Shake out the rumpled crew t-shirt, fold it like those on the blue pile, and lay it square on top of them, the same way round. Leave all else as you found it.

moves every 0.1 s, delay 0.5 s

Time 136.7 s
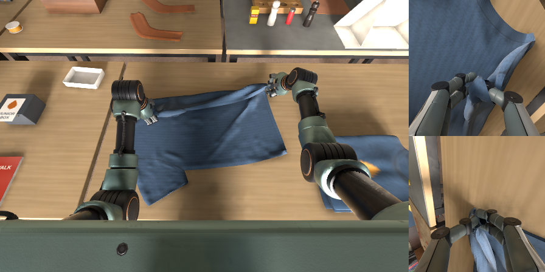C561 R574663406487577563519564426000t500496641i512506644m488509645e572608290 L446660364501594534462469587000t500505642i512492645m488493645e445625267 E500560

hold
L498496509502498496500
L496493520503497492500
R499499499 L495492525503496490500
L495492525503495490500
L495491524503495490500
L495491523503496490500
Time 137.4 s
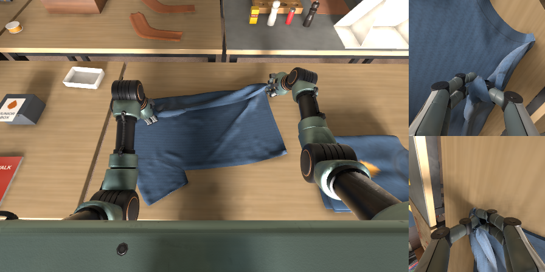C561 R574663406487577563519564426000t500496641i512506644m488509645e572609290 L446660364501594534462469587000t500505642i512492645m488493645e445625267 E500560

L496491524503496490500
L495492524503495490500
L496492524503495490500
L495492524504495491500
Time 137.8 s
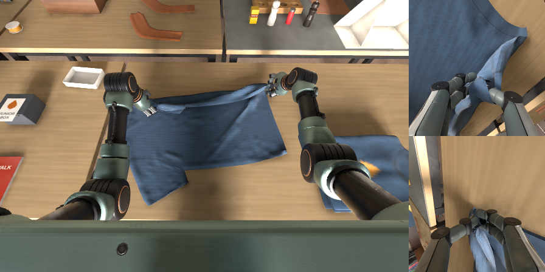C561 R574663406487577563519564426000t500496641i512506644m488509645e572609290 L445658372510592537454471584000t500505642i512492645m488493645e438622274 E500560

L496491524504496491500
L496491524503496490500i500517492
L496492523503495490500
L495492523503495491500
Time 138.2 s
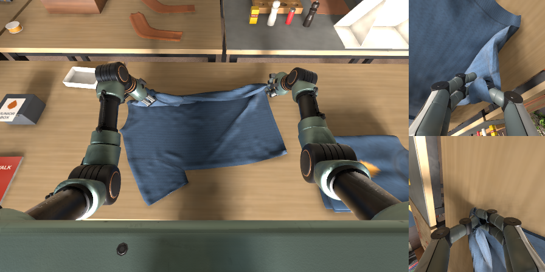C561 R574663406487577563519564426000t500496641i512506644m488509645e572609290 L443654385522588542443476579000t500505642i512492645m488493645e432617281 E500560

L495492524504495491500
L497492522504496491500
L498494514502498494500
L499496504501499498500
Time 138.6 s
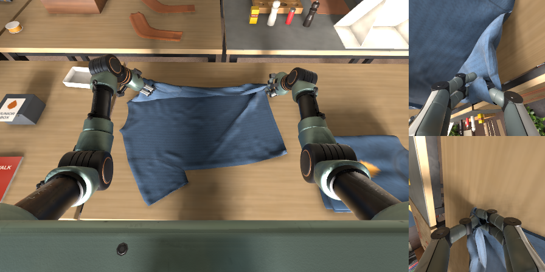C561 R574663406487577563519564426000t500496641i512506644m488509645e572609290 L442652394529583547436480574000t500505642i512492645m488493645e429611288 E500560

hold
hold
hold
L500499499
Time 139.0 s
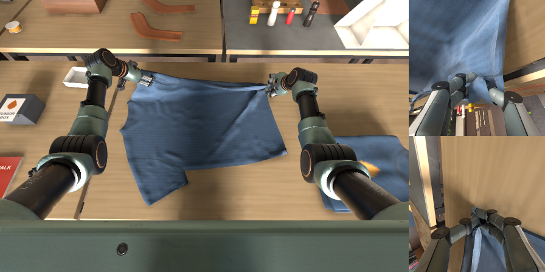C561 R574663406487577563519564426000t500496641i512506644m488509645e572609290 L440649406538575554428487569000t500505642i512492645m488493645e427604295 E500560

hold
hold
hold
hold
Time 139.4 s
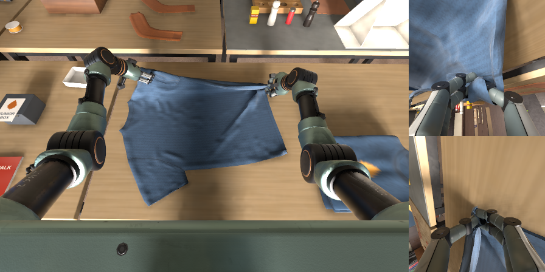C561 R574663406487577563519564426000t500496641i512506644m488509645e572609290 L440648407539574555427488568000t500505642i512492645m488493645e426603296 E500560

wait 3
L500504496496498496500
R500499498 L500510493492497493500
R500500498 L499513491490496492500
L499512491489496491500
R500500498 L499510491489496491500
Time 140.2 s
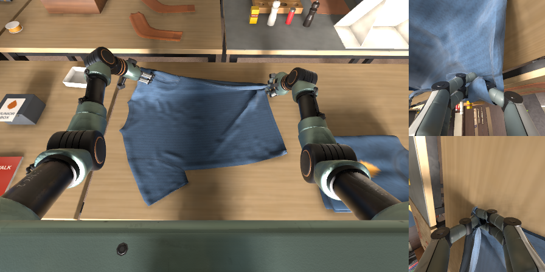C561 R574663406487577563519564426000t500496641i512506644m488509645e572609290 L440648407539574554427488568000t500505642i512492645m488493645e426603296 E500560

L499509490490496491500
R499500498 L500508488490496492500
L500507488490496492500
R500500498 L499505488490497494500
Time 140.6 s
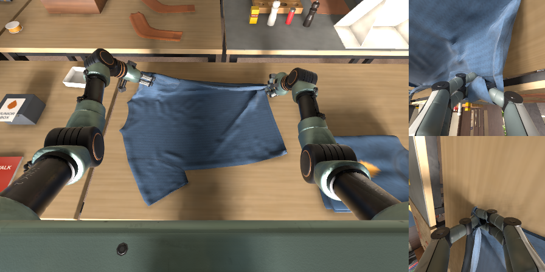C561 R574663406487577563519564426000t500496641i512506644m488509645e572609290 L440651406542576550425498566000t500505642i512492645m488493645e426601298 E500560

R500500498 L499504488490497496500
R500500498 L500504486489497496500
L501504485489497497500m500517492
R500500498 L500502485489496497500
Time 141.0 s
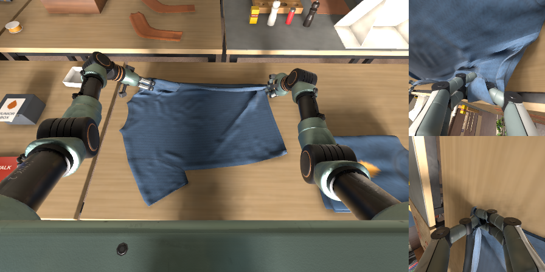C561 R574663405487577563519564426000t500496641i512506644m488509645e572609289 L440656402549577541422518560000t500505642i512492645m488493645e424596301 E500560

L500503484489496497500
R499500498 L500502483490497497500t500481489
R499500498 L501501482490497497500
L501501481489497497500
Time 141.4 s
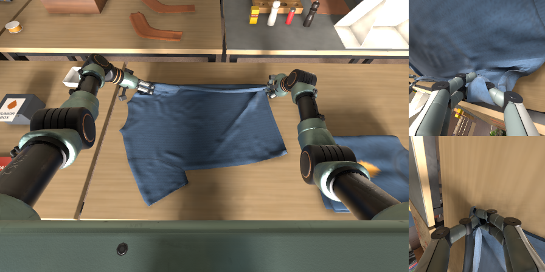C561 R574664405487577563519564426000t500496641i512506644m488509645e572609289 L440660397555578530422535551000t500504642i512492645m488493645e423591304 E500560

R500500498 L501501481489497496500
L501499480489497496500i500517491
R500500498 L501499480490497497500
L500499486
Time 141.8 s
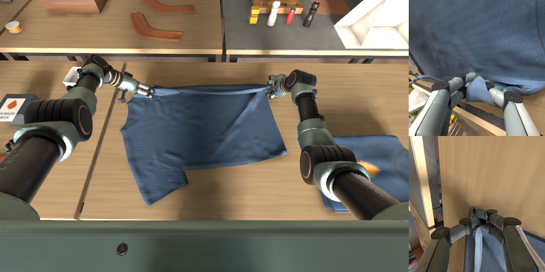C561 R573664405487577563519564426000t500496641i512506644m488509645e572609289 L440662392557580521421546541000t500504642i512492645m488493645e423587306 E500560

L500498493498499499500
hold
hold
hold
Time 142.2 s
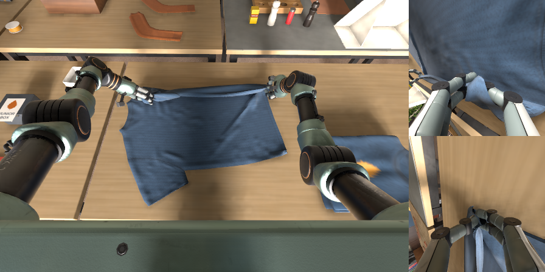C561 R573665405487577563519564426000t500496641i512506644m488509645e572610289 L440663384560579511422555529000t500504642i512492645m488492645e422588305 E500560

hold
hold
L501497496
hold
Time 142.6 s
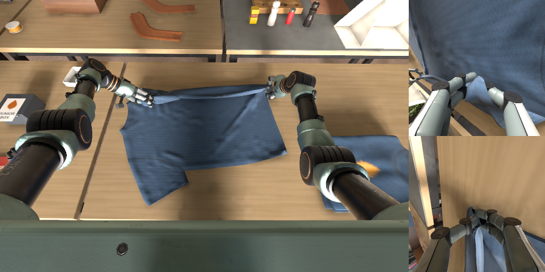C561 R573665405487577563519564426000t500496641i512506644m488509645e572610289 L440663382561579508422558524000t500504642i512492645m488492645e421592303 E500560

hold
hold
hold
hold
hold
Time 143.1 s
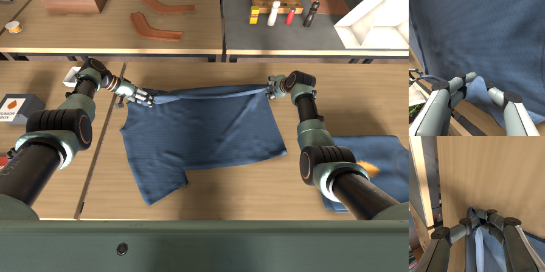C561 R573665405487577563519564426000t500496641i512506644m488509645e572610289 L440663382561579508422558524000t500504642i512492645m488492645e421592302 E500560

R500499498 L500499493
R500500498 L500500489499500500500
R500500497 L500502486498501500500
L501500487497501500500
R500500498 L501501488497501500500
R500500498 L500501488498501499500
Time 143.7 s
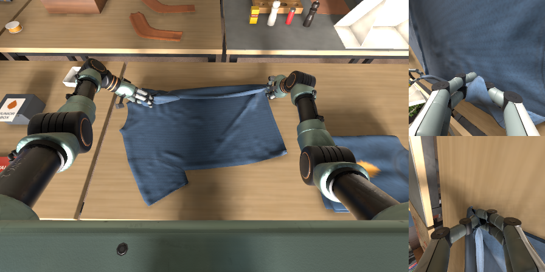C561 R573665405487577563519564426000t500496641i512506644m488509645e572610289 L440663381561579508422558524000t500504642i512492645m488492645e421593302 E500560

R500500497 L500501488498501499500
R499500497 L500501488498501500500
L501500489498501500500
R500499498 L500501488497501500500
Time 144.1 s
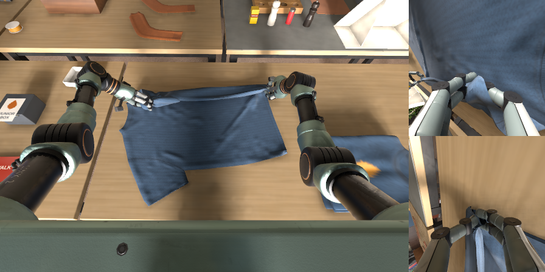C561 R573665404487577563519564426000t500496641i512506644m488509645e572610288 L440664377561579505422558523000t500504642i512492645m488492645e421599298 E500560

L500500492
hold
hold
R500499499
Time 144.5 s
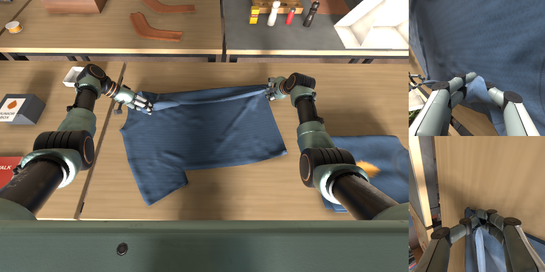C561 R573666404487577563519564426000t500496641i512506644m488509645e572611288 L440665373561579502423560523000t500504642i512492645m488492645e420602295 E500560

hold
hold
L500499499
L500499500
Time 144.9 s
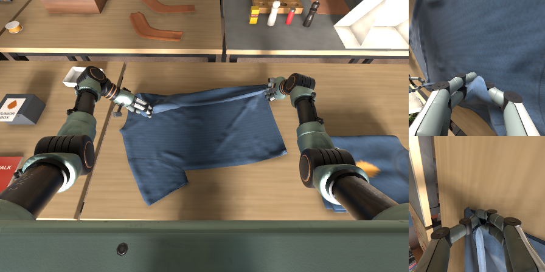C561 R573666403487577563519564426000t500496641i512506644m488509645e572611288 L440665370561579499423560522000t500504642i512492645m488492645e420604293 E500560

hold
hold
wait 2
R500498494 L500499497
R500498490 L500499496
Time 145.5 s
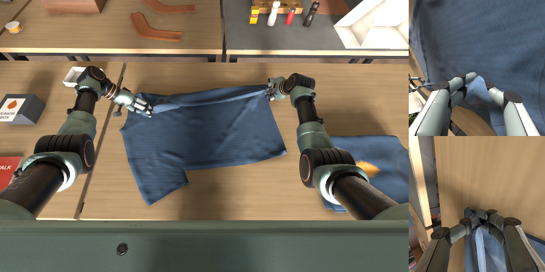C561 R573666403487577563519564426000t500496641i512506644m488509645e572611288 L440665370561579499423560522000t500504642i512492645m488492645e420603294 E500560

R500499490
R500499494i500485493m500482492 L500498497
R501500496t500511494i500490495m500487494 Lt500488493i500512494m500512494
Rt500499501i500501500m500497499 Lt500501500i500502499m500502499
Rt500490504i500507502m500504501 Lt500510503i500495501m500495501
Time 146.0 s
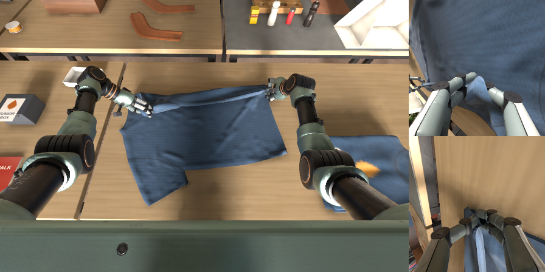C561 R573666403487577563519564426000t500496641i512506644m488509645e572611287 L440665370561579499423560522000t500504642i512492645m488492645e420603294 E500560

R500498499t500488504i500508502m500506501 Lt500511503i500494501m500493501
Rt500488503i500508502m500506501 Lt500511503i500494501m500493501
Rt500495501i500504501m500503501 Lt500505502i500497501m500496501
Rt500499500i500501500 Lt500501500m500499500
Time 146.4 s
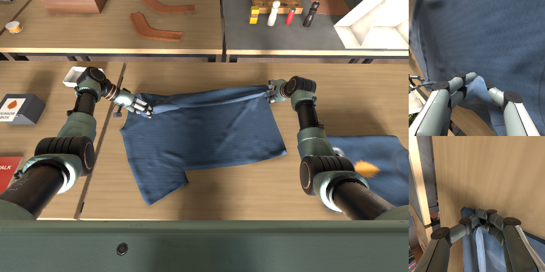C561 R573666400487577563519564426000t500496642i512506644m488509645e572614284 L440665369561579499423560522000t500504642i512492645m488492645e420604293 E500560

Rt500497500i500504500m500504500 Lt500504500i500495500m500496500
Rt500495500i500506500m500506500 Lt500505500i500494500m500495500
hold
Rm500503500
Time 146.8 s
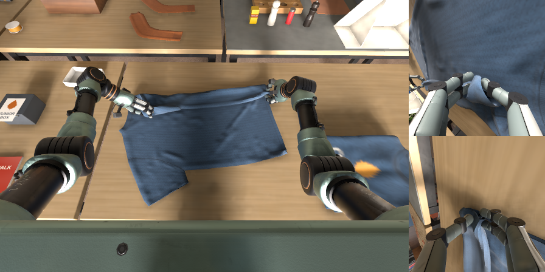C561 R573666400487577563519564426014t500484646i512514647m488514647e572614284 L440665369561579499423560522013t500516645i512486646m488485647e420604293 E500560

Rt500497500i500503500m500503500 Lt500503500i500497500m500496500
Rt500494500i500507500m500506500 Lt500506500i500494500m500493500
Ri500506500 Li500494500
hold
Rm500503500
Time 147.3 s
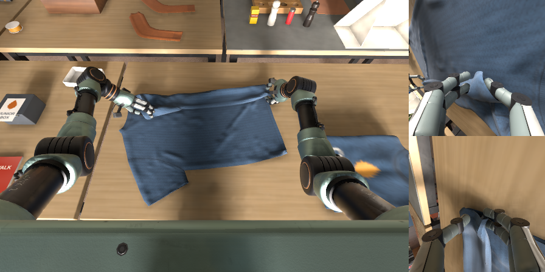C561 R573666400487577563519564426025t500479646i512520647m488520647e572614284 L440665369561579499423560522024t500521646i512480647m488480647e420604293 E500560

Rm500503500
Rm500503500
R503498497m500503500 L501498495
R507497496t500499500i500501500m500504500 L501498491t500501500i500499500
R512496493m500504500 L500498486
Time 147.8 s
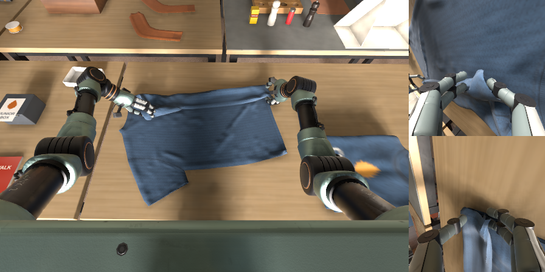C561 R573666400487577563519564426034t500474646i512525647m488524647e572614284 L440665369561579499423560522035t500526646i512475647m488474647e420604293 E500560

R516495490 L500497482m500499500
R517494489m500501500 L501496478
R517493489t500499500m500499500 L501496477t500501500
R513494490 L501496479
R510494490500499499500 L500497481500499500500
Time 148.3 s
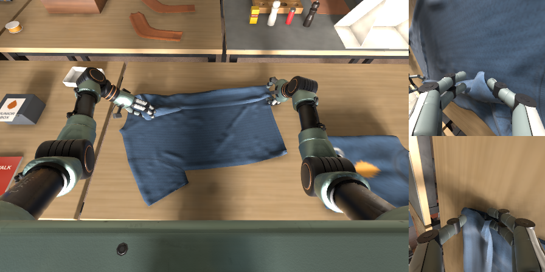C561 R574666400487577563519564426037t500473646i512526647m488526646e573614283 L440665368561579499423560522037t500527646i512473647m488473647e420606291 E500560

R504493491499494496500 L500496485499495501500
R501493492499488493500 L500496487497492503500
R500492494499484491500 L500495488497490503500
R499493494498484490500i500501500 L500495489497490503500i500499500m500499500
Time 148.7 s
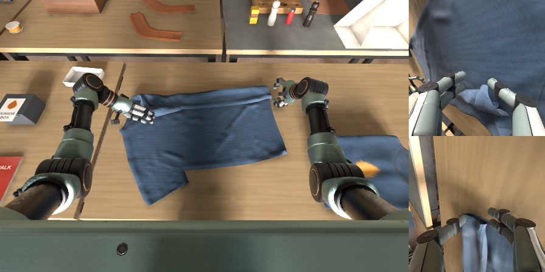C561 R581664396487577563519564426039t500472646i512527647m488529646e578615280 L441664360561579499423560522038t500528646i512473647m488473647e417613282 E500560

R499491495498484490500 L500495490496490504500
R498491494498484490500 L500495491496490504500
R499491494499485490500 L501494491497489504500
R498491495499484490500 L500494491497489504500
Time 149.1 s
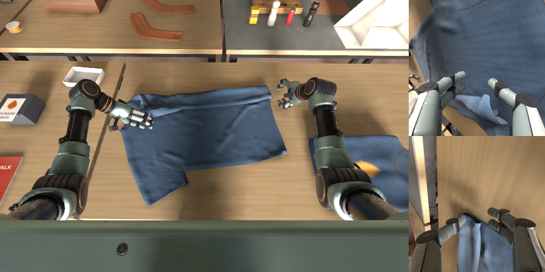C561 R584661392486578561529562427040t500471646i512527647m488528646e581616277 L441663353559581502420558516039t500529646i512473647m488473647e415618273 E500560

R498490495499484491500 L500493491497490503500
R497490495498485491500t500499500m500501500 L500494492497490503500t500501500
R497491495498484490500 L500494492496489504500
R497492495498484490500 L500494492496490504500
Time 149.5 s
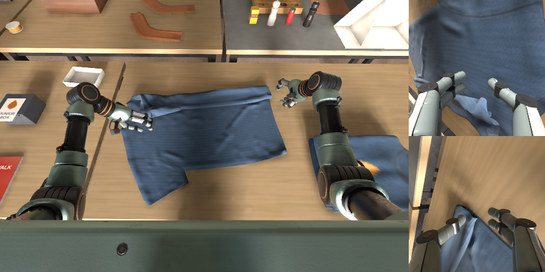C561 R583659390484582555554554436040t500471646i512528647m488528646e582615278 L441661350554584506416554500040t500529646i512472647m488472647e414620267 E500560

R497492494499484490500 L500494492497490504500
R497492494499484490500 L500494493497490504500
R497493494498484490500 L501495493496490504500
R496493495498485491500i500501500 L501496492496490504500i500499500m500499500
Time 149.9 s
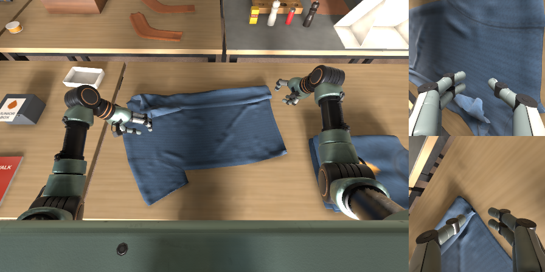C561 R582656388484584551572546448040t500471646i512528647m488528646e582614280 L440659347549587510414550487040t500529646i512472647m488472647e413622262 E500560

R496495495499485491500 L500496492497489504500
R496495494499484490500 L500496493497489504500
R496496494498484490500 L500497492497490504500
R496497494498484490500 L500498492497490504500
